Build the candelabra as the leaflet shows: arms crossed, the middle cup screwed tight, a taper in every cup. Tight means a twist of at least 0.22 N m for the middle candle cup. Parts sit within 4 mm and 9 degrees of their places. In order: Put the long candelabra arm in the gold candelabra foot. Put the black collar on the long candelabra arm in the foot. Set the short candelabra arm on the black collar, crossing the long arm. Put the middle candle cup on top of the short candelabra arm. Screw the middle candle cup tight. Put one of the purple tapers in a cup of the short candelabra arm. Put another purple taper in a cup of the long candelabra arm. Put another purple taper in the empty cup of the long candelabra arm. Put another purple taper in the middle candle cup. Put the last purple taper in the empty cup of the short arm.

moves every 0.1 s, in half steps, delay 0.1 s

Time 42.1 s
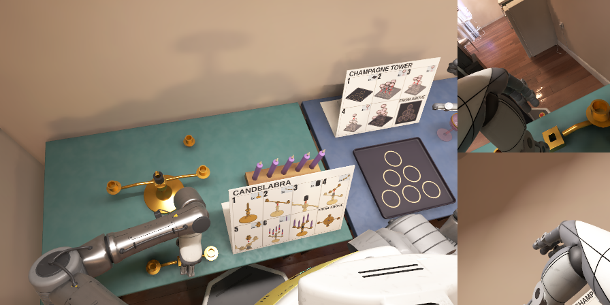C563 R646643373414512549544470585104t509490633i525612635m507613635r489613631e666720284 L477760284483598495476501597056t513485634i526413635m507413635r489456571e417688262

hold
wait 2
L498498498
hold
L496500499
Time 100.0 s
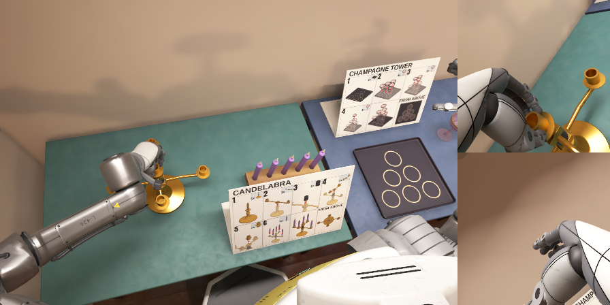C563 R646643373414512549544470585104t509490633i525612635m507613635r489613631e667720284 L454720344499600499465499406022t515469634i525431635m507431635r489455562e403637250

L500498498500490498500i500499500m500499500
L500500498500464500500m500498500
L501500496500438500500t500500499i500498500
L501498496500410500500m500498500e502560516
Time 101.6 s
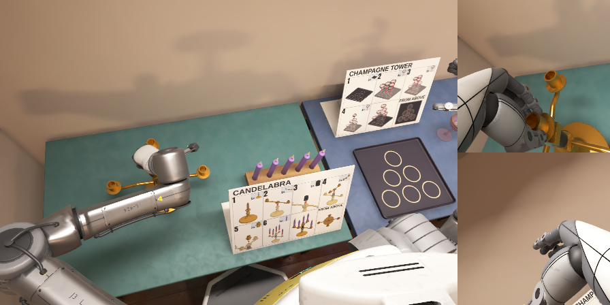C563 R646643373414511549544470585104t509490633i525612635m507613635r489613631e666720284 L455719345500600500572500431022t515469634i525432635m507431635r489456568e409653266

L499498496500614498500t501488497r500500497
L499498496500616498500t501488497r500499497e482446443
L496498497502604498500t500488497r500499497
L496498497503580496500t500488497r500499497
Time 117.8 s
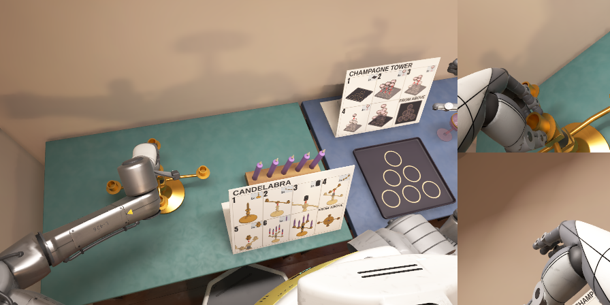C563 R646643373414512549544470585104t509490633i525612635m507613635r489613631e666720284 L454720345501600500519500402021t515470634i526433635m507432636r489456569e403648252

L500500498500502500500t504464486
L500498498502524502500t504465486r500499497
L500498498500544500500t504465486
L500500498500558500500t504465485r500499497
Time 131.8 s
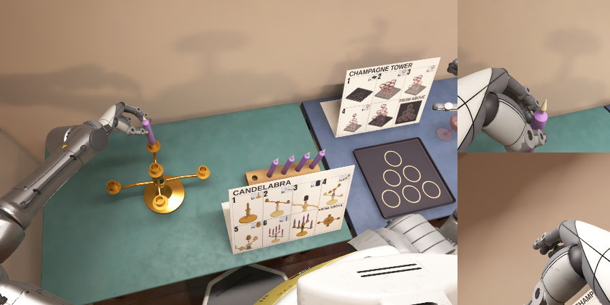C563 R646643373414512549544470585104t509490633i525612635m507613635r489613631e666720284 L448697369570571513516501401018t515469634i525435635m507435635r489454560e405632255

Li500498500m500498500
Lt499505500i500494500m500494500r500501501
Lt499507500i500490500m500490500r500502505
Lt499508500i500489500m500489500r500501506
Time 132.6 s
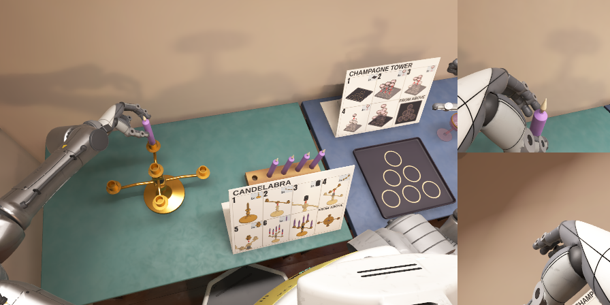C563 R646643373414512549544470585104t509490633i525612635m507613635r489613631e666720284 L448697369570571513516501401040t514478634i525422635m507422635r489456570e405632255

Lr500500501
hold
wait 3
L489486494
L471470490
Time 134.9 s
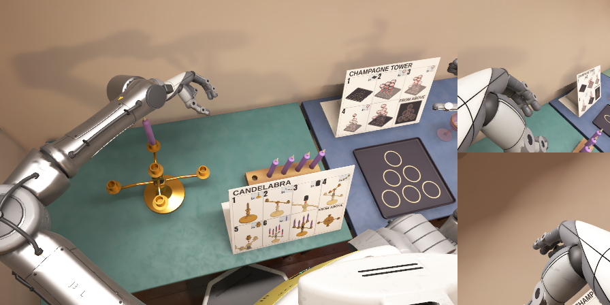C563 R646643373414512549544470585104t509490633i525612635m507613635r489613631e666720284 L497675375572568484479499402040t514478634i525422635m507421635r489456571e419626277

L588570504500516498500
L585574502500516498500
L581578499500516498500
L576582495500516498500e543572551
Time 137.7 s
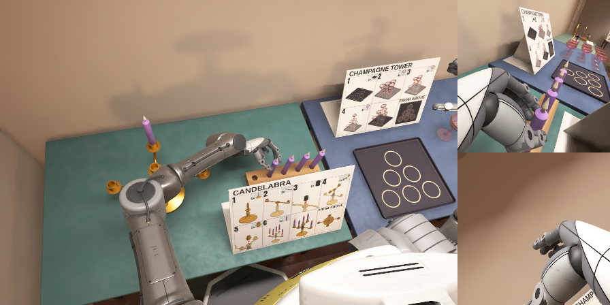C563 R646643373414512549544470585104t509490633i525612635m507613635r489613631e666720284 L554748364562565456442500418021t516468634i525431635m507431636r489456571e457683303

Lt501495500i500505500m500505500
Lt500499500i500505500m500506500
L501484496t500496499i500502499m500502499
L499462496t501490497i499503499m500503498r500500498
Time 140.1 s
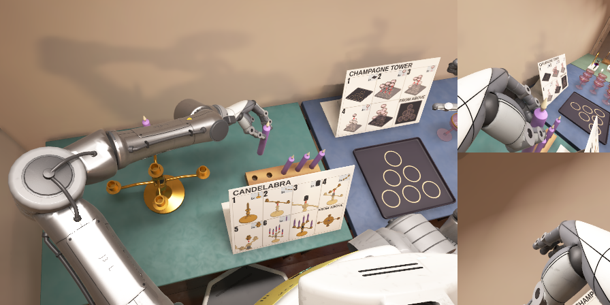C563 R646643373414511549544470585104t509490633i525612635m507613635r489613631e666720284 L533683360571566473464501407015t516465634i526434635m507434636r489454560e433620291

L411426475500488500500t501487496
L401436474500488502500t501487496
L395448473500488502500t501487496e447494420
L391460472500488500500t501487496e449502418
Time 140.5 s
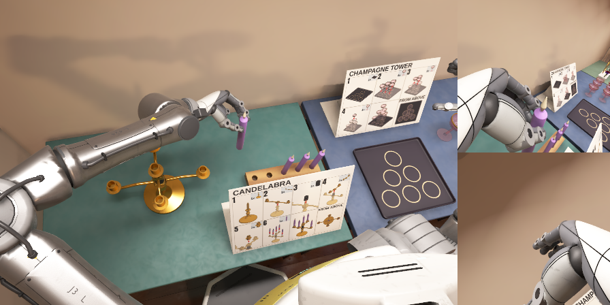C563 R646643373414511549544470585104t509490633i525612635m507613635r489613631e667720284 L511667355573566482474501403015t516465634i526434635m506434636r489454560e419610270

L387472472500488500500t501487496e453512421
L385486470500490500500t501487496e455522421
L383496469500490502500t501487496e458528423
L383508471500488502500t501487496e464532428
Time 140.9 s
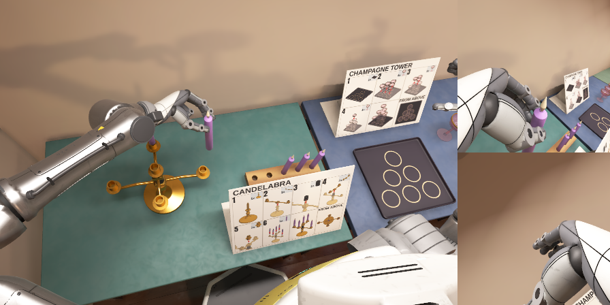C563 R646643373414511549544470585104t509490633i525612635m507613635r489613631e666720284 L491663351574566488482502402015t516465634i526434635m506434636r489454560e412612257

L383516471500488500500t501487496i499507498e469532431
L387524472498488500500t501487496e474536440
L389530472500488502500t501487496e478536442
L393540473500486502500t501487496e481536447
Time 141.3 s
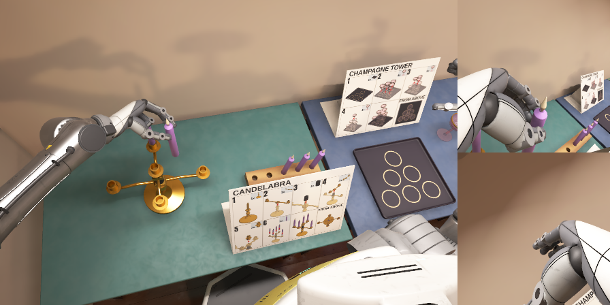C563 R646643373414511549544470585104t509490633i525612635m507613635r489613631e666720284 L467667346574567495491502400015t516465634i526434635m506434636r489454560e405618242

L395546471500486500500t501487496e484534453
L397552473500488500500t501487496
L401558474500488502500t501487496
L405564474500488502500t501487496
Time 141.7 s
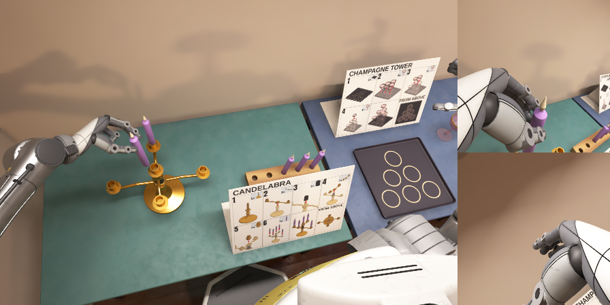C563 R646643373414512549544470585104t509490633i525612635m507613635r489613631e666720284 L442678341574567503502502400015t516465634i526434635m506434636r489454560e401627229

L409568475502486500500t501487496
L412572478502486500500t500487496
L418576478500486502500t500487496
L430568480500488502500t500487496e494552487
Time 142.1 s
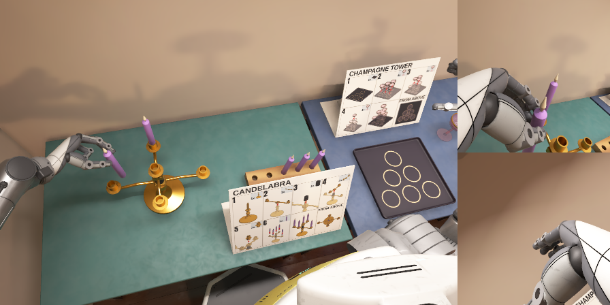C563 R646643373414512549544470585104t509490633i525612635m507613635r489613631e666720284 L426692338574567509511502401015t516465634i526434635m506434636r489454560e399634225

L450554485500492500500t500487496e495552489
L471534490500496500500t500487496e499534494
L489512494t500487496
Lt500487496
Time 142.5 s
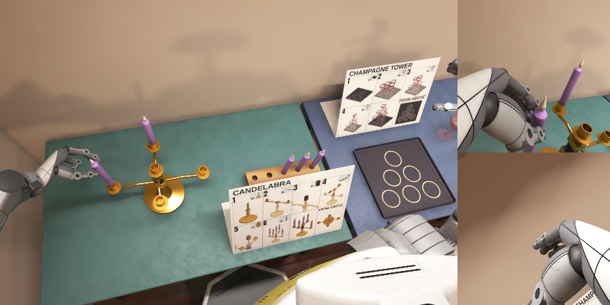C563 R645643373414512549544470585104t509490633i525612635m507613635r489613631e667720284 L416702336573567513515502401015t516465634i526434635m506434636r489454560e398644222

L502496498500498502500t500487496
Lt500487496
Lt500487496
Lt500487496m500507497
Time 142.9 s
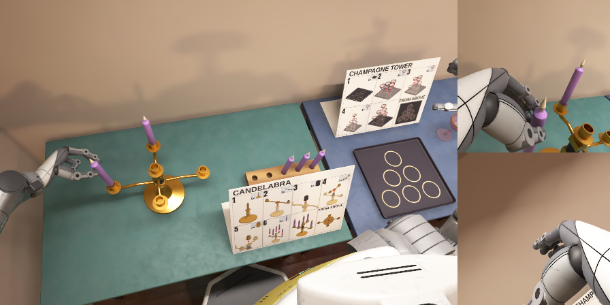C563 R646643373414512549544470585104t509490633i525612635m507613635r489613631e667720284 L416702336572568514516502401014t516465634i526434635m506434636r489454560e398643222

Lt500487496
Lt500487496
L502498498t500487496
Lt500487496
Lt500487496
Lt500487496
Lt500487496
L502498498t500487496
L502498498502500502500t500487496
L502498500501500504500t500487496
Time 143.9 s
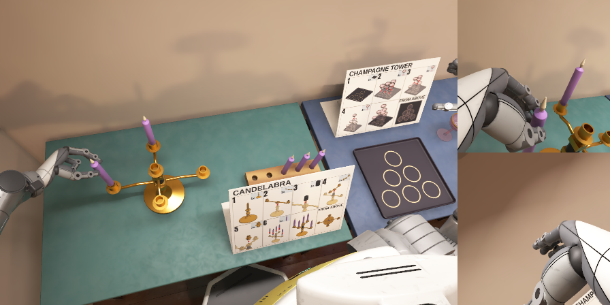C563 R645643373414512549544470585104t509490633i525612635m507613635r489613631e667720284 L416702336572568514516503401015t516465634i526434635m507434636r489454560e398643222

L502500500499500506500t500487496
L502500500t500487496
L500504500500500502500t500487496
L500508498t500487496
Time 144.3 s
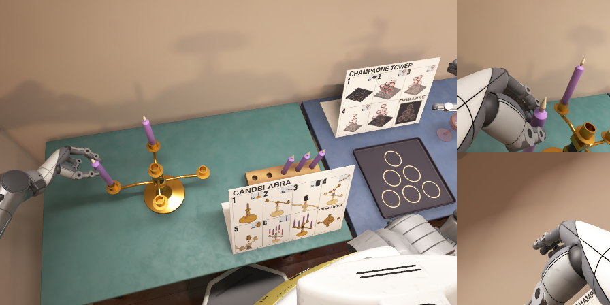C563 R646643373414512549544470585104t509490633i525612635m507613635r489613631e667720284 L417702336570570513516503401015t516465634i526434635m507434636r489454560e398642223

L500508498t500487496
L500504498t500487496
L500506498t500487496
L501510496t500487496
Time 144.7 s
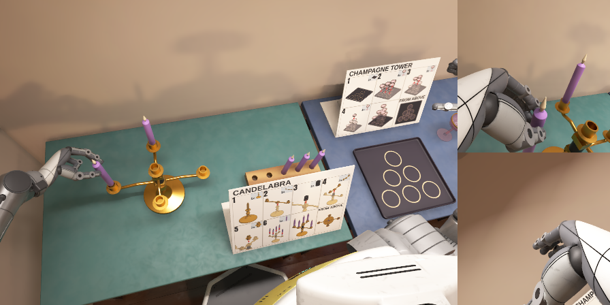C563 R645643373414512549544470585104t509490633i525612635m507613635r489613631e667720284 L416704337570570513516503401015t516465634i526434635m507434636r489454560e398643223

L501512496t500487496
L500510498t500487496
Lt500487496
Lt500487496
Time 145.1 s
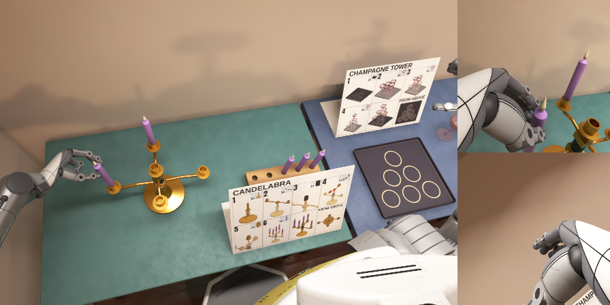C563 R645643373414512549544470585104t509490633i525612635m507613635r489613631e667720284 L416706337570570513516503401014t516465634i526434635m507434636r489454560e398645223

Lt500487496
Lt500487496
Lt500487496
L501508496t500487496
L501522496t500487496
L500526498t500487496
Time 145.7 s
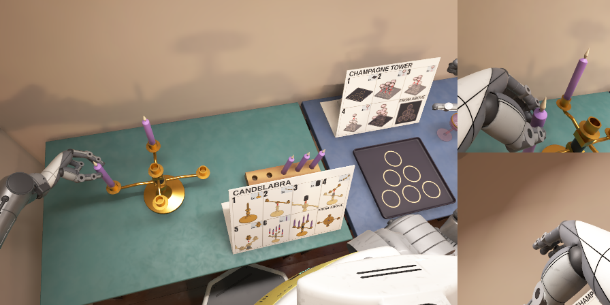C563 R646643373414512549544470585104t509490633i525612635m507613635r489613631e667720284 L416709336570570513516503401014t516465634i526434635m507434636r489454560e398646223

L500518498t500487496
L500510498t500487496
Lt500487496
Lt500487496
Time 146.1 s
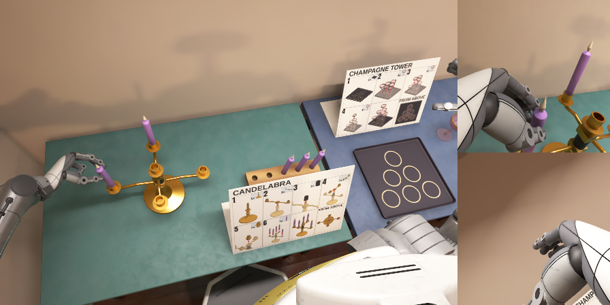C563 R645643373414512549544470585104t509490633i525612635m507613635r489613631e667720284 L416712336570570513516503401014t516465634i526434635m507434636r489454560e398648224

Lt500487496
Lt500488497m500506497
Lt500494499i499503499m500503499
Lt500500499i500499500m500500501
Lt500500499m500499500
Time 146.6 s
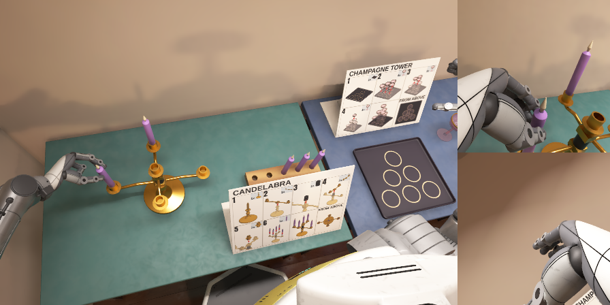C563 R646643373414512549544470585104t509490633i525612635m507613635r489613631e667720284 L416712336570570513516503401016t516466635i526434635m507434636r489454560e398648224

Lt500501500i500499500
Li500499500m500499499
Lt500501500i500498500m500498500
Lt499504500i500495500m500494500r500501501
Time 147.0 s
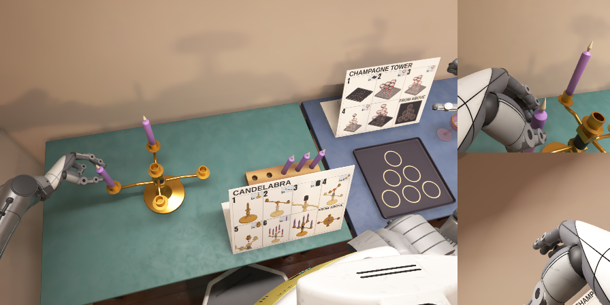C563 R646643373414512549544470585104t509490633i525612635m507613635r489613631e667720284 L416712336570570513516503401019t516468634i526432636m507432636r489454560e398648224

Lt499507500i500492500m500492500r500502505
Lt499509500i500491500m500490500r500501506
Lr500501506
Lm500497500r500501506
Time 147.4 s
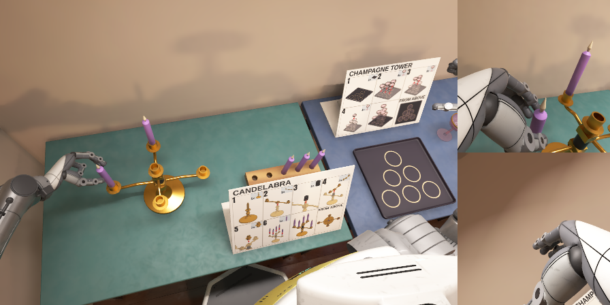C563 R646643373414512549544470585104t509490633i525612635m507613635r489613631e667720284 L416712336570570513516503401038t514476634i526422636m507422636r489455566e398648224

hold
Lr500501503
hold
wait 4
L491486495
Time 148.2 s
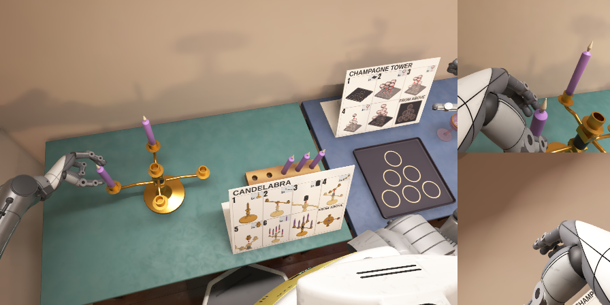C563 R646643373414512549544470585104t509490633i525612635m507613635r489613631e667720284 L416712336570570513516503401040t514477634i526422636m507421636r489457571e398648224

L473470492
L459454488
L457444488
L484430498500504500500e502468502
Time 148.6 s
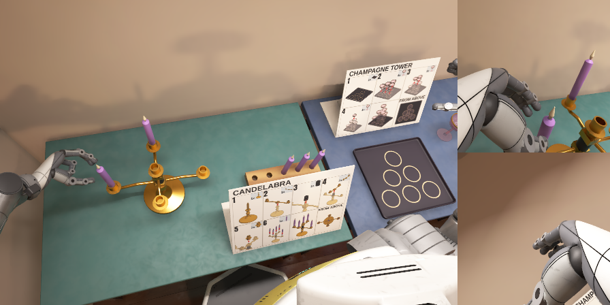C563 R645643373414512549544470585104t509490633i525612635m507613635r489613631e667720284 L409703335570570514516503401040t514477634i526422636m507421636r489457571e398645222

L529422510500508500500
L564416519500512500500
L580420523498512498500
L585424524498512498500
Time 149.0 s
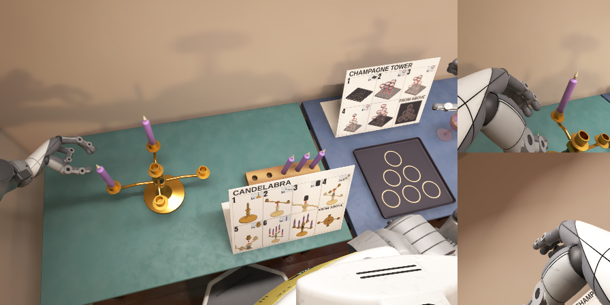C563 R645643373414512549544470585104t509490633i525612635m507613635r489613631e666720284 L417689338571570509510503401040t514477634i526422636m507421636r489457571e398639223

L587430526500514498500e506466531
L589436527500514498500
L595440528500512498500
L599446528500512498500
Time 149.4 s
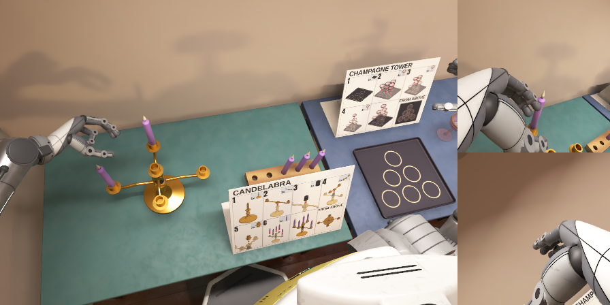C563 R645643373414512549544470585104t509490633i525612635m507613635r489613631e667720284 L438674344572569501500502400040t514477634i526422636m507421636r489457571e400631231

L601452530500512498500
L603460531498512498500e512478558
L605466531500512498500e515476563
L605472531500512498500e519480567
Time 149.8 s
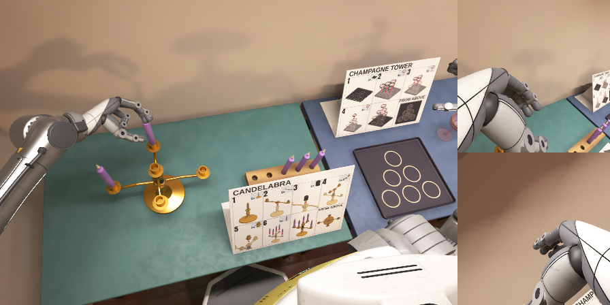C563 R646643373414512549544470584104t509490633i525612635m507613635r489613631e666720284 L457666349573569495492501400040t514477634i526422636m507421636r489457571e402628239

L607480531500512498500e522484572
L609488532500512498500e526488576
L609494532500512498500e530488577
L609504530500512498500
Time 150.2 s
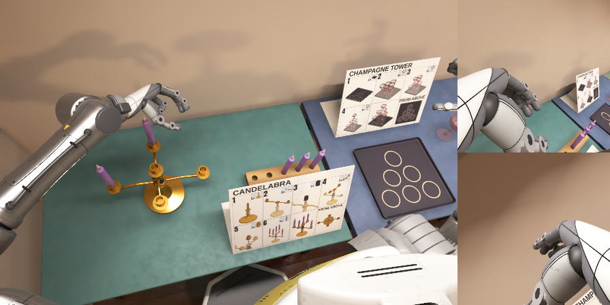C563 R646643373414512549544470585104t509490633i525612635m507613635r489613631e667720284 L483663357573568487482500402040t514477634i526422636m507421636r489457571e408623257

L607510529500512498500
L607520529500512498500
L605528529500510498500e545508581
L601538526500510498500e549510580
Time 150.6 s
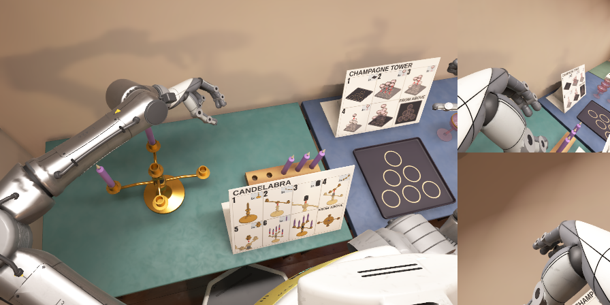C563 R646643373414512549544470585104t509490633i525612635m507613635r489613631e667720284 L505667363572567480473500404040t514477634i526422636m507421636r489457571e417624273

L599546526500512498500e552520578
L596556524500512498500e554532576
L590562523500510498500e554544572
L584570522500510498500e555552566
